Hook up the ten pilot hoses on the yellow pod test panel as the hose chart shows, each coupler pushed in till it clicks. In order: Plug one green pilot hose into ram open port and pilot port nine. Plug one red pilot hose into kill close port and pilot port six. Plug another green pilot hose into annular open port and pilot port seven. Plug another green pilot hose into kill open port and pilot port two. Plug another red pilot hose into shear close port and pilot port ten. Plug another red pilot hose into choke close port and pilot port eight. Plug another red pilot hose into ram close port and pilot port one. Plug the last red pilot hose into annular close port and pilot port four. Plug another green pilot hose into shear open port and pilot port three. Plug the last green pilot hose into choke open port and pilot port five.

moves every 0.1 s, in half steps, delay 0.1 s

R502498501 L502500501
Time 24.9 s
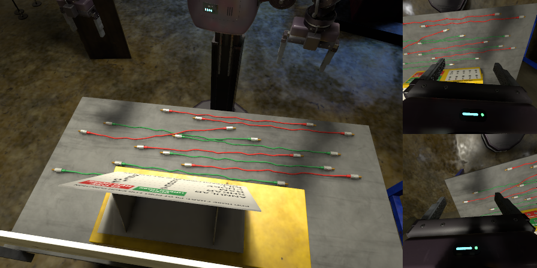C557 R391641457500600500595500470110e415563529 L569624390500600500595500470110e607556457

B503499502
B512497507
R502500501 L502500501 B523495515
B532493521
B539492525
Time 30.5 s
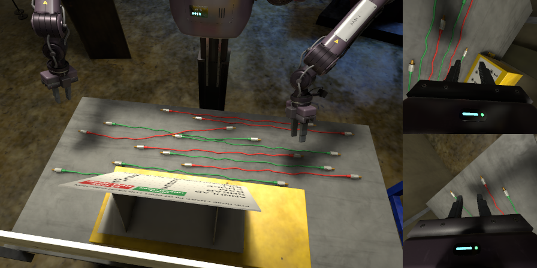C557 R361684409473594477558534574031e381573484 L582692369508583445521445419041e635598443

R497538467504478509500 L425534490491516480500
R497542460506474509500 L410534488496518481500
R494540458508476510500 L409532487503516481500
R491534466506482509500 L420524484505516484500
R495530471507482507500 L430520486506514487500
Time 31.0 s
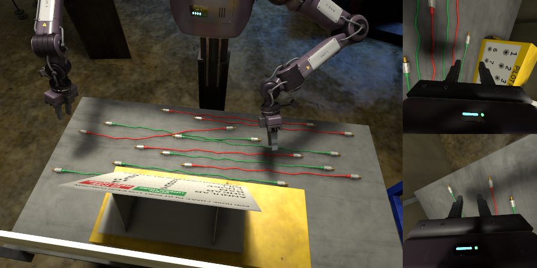C557 R360696398471593476536533587031e375599482 L561702365515579440498440420041e625638445

R500528467507480507500 L432520487509514487500
R502532456510478511500 L422526481515518484500
R500536448511476512500 L412530477519522481500
R497538441514474511500 L412528477520522480500
R495536445513476513500 L419526479521522478500
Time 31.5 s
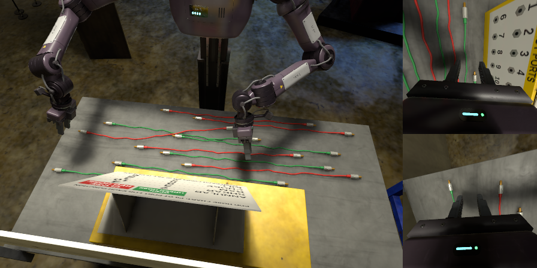C557 R358707385468593480513526596031e382631472 L536710360518583448472454416041e597661434

R496532447513476513500 L425526480523520479500
R495530449513476513500 L431524482522520481500
R494528446514476516500 L435522482520522480500
R493528448514478516500 L439522480521522478500
R493528448514478516500 L440522478521520478500
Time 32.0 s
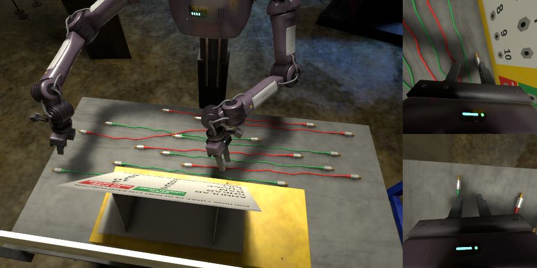C557 R356716371462591484490513599031e388638458 L517717354526588460450477416041e574666425

R492524452512480515500 L444520483517518480500
R492516464509486513500 L460514489512516484500
R494508480506490509500 L477508495509510489500
R500500493 L493502500503504495500
hold
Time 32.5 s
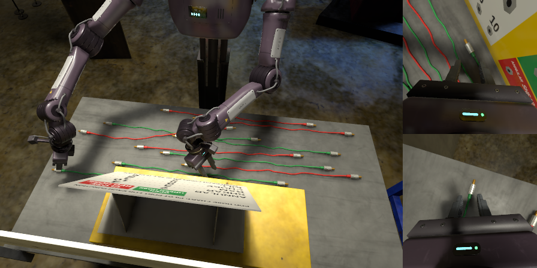C557 R353722359454588488473500596031e395639443 L504722349537588469436501424041e554660415

L503498502
hold
hold
hold
R504496505
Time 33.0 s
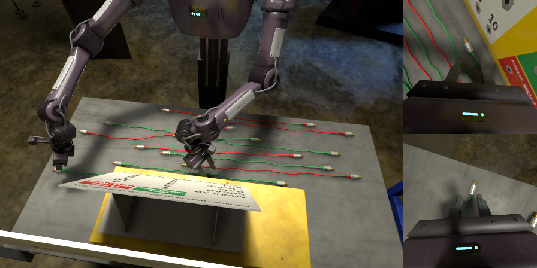C557 R353722359454588487473500596031e395639443 L504722349537588469435500424041e554660415

R506496506
L504498505
hold
hold
R499504502498512506500 L518508483496490495497
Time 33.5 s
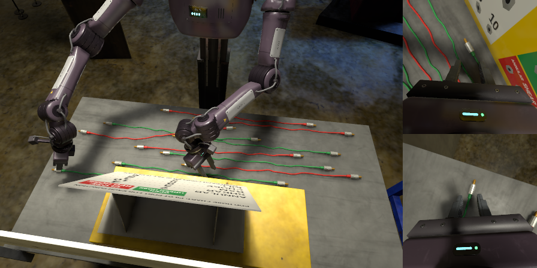C557 R353722359454588487473500596031e395639444 L504722350537588469435500424041e554660415

R493514500498524511500 L533520467492480490500
R489528498497528512500 L539532465492480490500
R488538497499526513500 L536540473494486494500
R489540502499516509500 L529540485496492495500
R492536505500506504500 L521536497
